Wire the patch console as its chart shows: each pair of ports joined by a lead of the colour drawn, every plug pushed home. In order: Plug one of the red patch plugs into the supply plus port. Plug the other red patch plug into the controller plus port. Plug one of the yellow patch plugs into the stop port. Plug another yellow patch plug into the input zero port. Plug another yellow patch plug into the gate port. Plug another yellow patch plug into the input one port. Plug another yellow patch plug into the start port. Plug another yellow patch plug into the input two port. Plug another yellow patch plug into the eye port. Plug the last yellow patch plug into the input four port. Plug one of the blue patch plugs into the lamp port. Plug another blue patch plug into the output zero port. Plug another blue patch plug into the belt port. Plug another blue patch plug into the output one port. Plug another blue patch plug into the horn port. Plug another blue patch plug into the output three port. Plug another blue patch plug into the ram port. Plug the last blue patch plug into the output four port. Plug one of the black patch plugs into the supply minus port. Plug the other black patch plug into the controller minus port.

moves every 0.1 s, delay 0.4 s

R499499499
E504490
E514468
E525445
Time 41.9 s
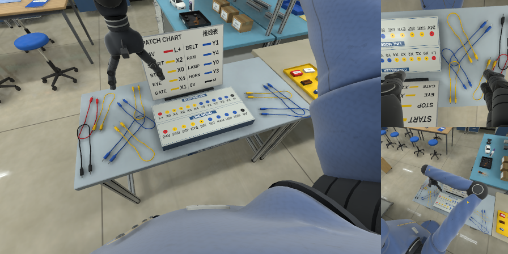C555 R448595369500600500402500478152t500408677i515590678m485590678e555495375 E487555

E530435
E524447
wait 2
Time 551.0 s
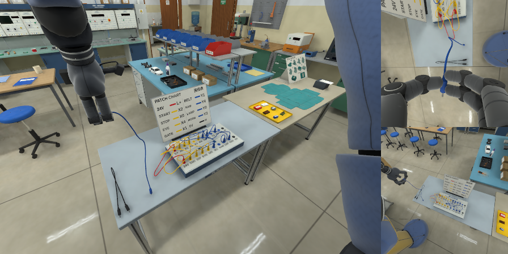C539 R432567348485596522540526412002t500486659i515509660m485512661e550457342 E487538

R501500499501504499500
R503501500501509497500
R505502501501515493500
R508503503501521491500e466484478
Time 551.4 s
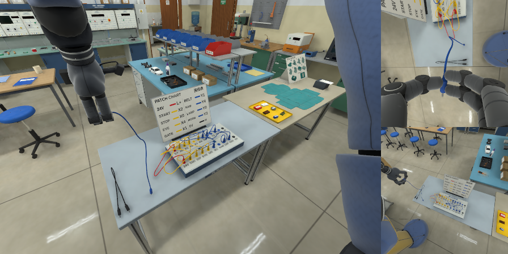C539 R432567348485596522540526412002t500486659i515509660m485512661e550457342 E487538

R510504504500527488500t500512493i500491495m500488494e458477468
R512504506499531487500t500514491i500490494m500487493e451479463
R513505507498532486500t500515490i500489493m500486492e449485465
R514505509496532486500t500516490i500488493e450492471
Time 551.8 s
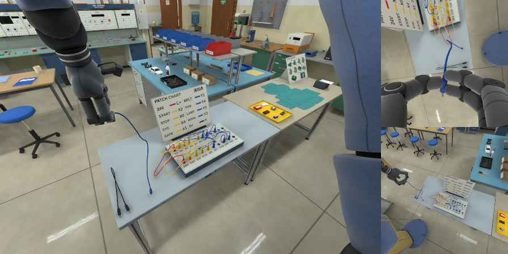C539 R435568349496597525526525407002t500486659i515509660m485512661e544455340 E487538

R515505509494532487500e452498476
R516505509493532488500e458506487
R516504509492531489500t500515491i500489494m500486493e461510492
R517504509491531489500t500516490i500488492m500485492e466515502
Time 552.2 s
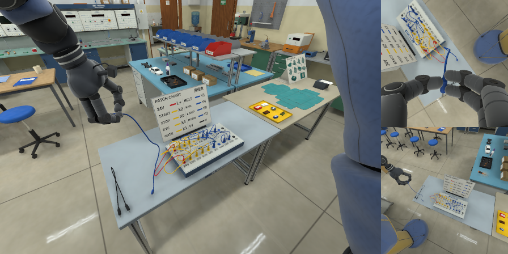C539 R442571353524595517486521403002t500486659i515509660m485512661e526446326 E487538

R518505509490531490500e471518508
R517507509488530492500t500515491i500489493m500486493e476519509
R518506509487530493500t500516489i500488492m500485492e484519511
R518505509487530494500t500515491i500489493m500486493e497518519
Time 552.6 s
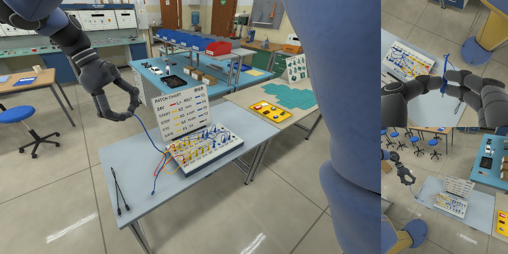C539 R450573356543590489445516418002t500486660i515509661m485512661e509447318 E487538

R519505509487529496500t500513492i500490494m500487494e517518532
R519505509488527498500e538520543
R518505507489524499500t500515491i500489493m500486493e549523547
R514504505491519500500t500516489i500488492m500485491
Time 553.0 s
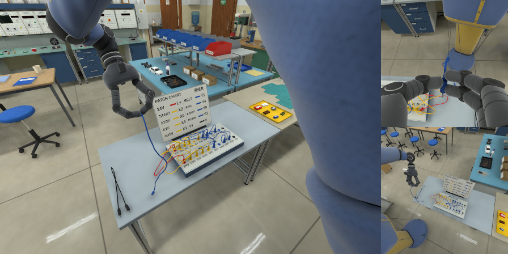C539 R458576360539580454415512450002t500486660i515509661m485512661e501454323 E487538

R511503504492517501500t500515490i500489493m500486492
R509503503492516501500t500514491m500487493
R508503502493515502500t500513492i500491494m500488493
R507504501494513502500t500514491i500489493m500487493
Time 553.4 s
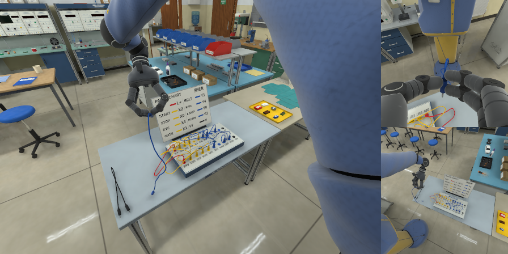C539 R464578363518569430402509484002t500486660i515509661m485512662e517462340 E487538

R508504501494512502500t500513492i500490494m500488493e560547530
R507503500494511502500t500514491i500489493m500487493e557546523
R507502500494512502500t500516490i500488493m500485492e559550519
R510505502494513503500t500516489i500487492m500485491e564555515
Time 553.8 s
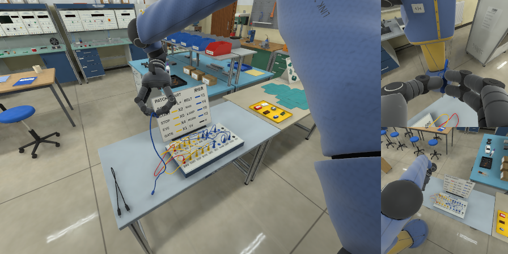C539 R468579365502562421400507504002t500486660i515509661m485512662e545478359 E487538

R514507504495513504500e565557509
R515507504495514504500e563555502
R515509505494514504500e562554497
R521513508494515505500e564558491
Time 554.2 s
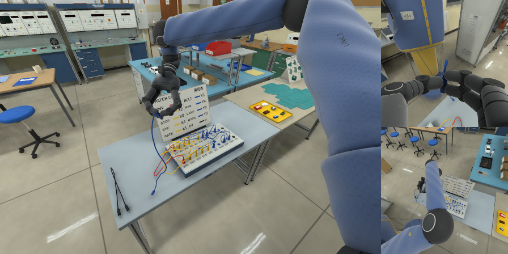C539 R471581366484554417403506523002t500486660i515509661m485512662e572500370 E487538

R527518511494517505500e567562484
R532522513494518506500
R534525515494518507500
R536528516494518508500
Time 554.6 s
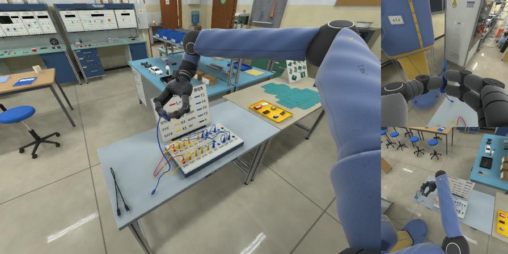C539 R478585369465546418409503541002t500486660i515509661m485512662e599524372 E487538

R536529517494518508500
R537529516495519508500e556537454
R538529516496519508500e553524451
R540529517497518508500e545524453
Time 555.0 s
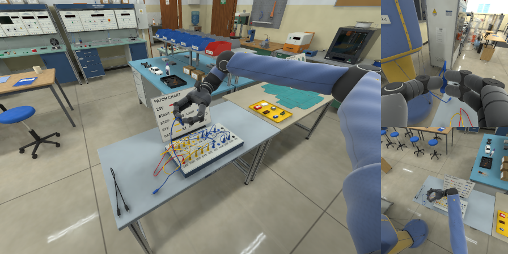C539 R492595376441535427423501564002t500486660i515509661m485512662e627550362 E487538

R541532519497517508500e538522458
R540534522498514507500e527516469
R540537525499510505500e514515479
R538537528500505503500e501510496
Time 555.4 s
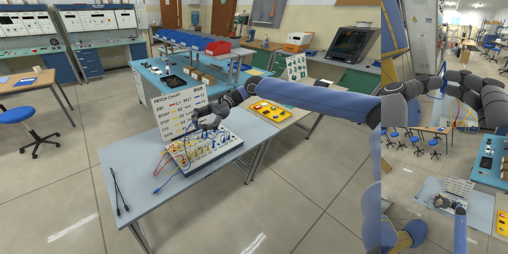C539 R508608385420523444443499582002t500486660i515509661m485512662e651566344 E487538

R537536531500502501500t500515490i500489492m500486492e492503509
R531532536t500516489i500488492m500485491e483500520
R524529540500500500500e475499529
R515529542
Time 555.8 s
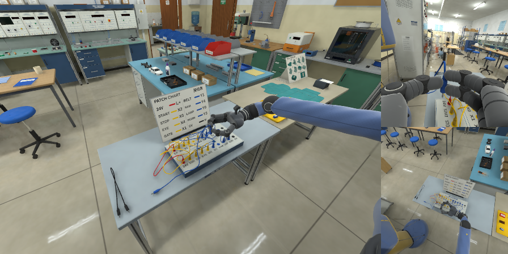C539 R526624397410514459458497591002t500486660i515509661m485512662e662574330 E487538

R508530540
R502533530
R500535518
R499533508
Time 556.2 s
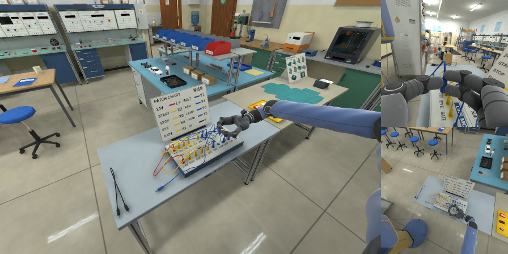C539 R538636411409512460459497591002t500486660i515509661m485512662e657575337 E487538

R498528502
R497520499t500515490m500486492
R498513499t500514491i500490493
Rt500512492i500491494m500488493
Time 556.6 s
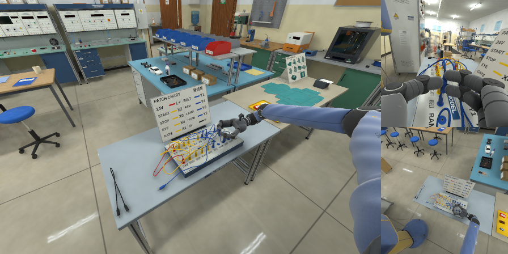C539 R542654425409512460459497591002t500486660i515509661m485512662e644578348 E487538

R498500499
hold
R499498498
hold
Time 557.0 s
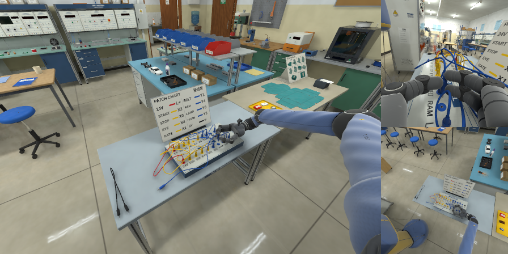C539 R542662426409513460459497591002t500486660i515509661m485512662e639583351 E487538

hold
hold
hold
hold
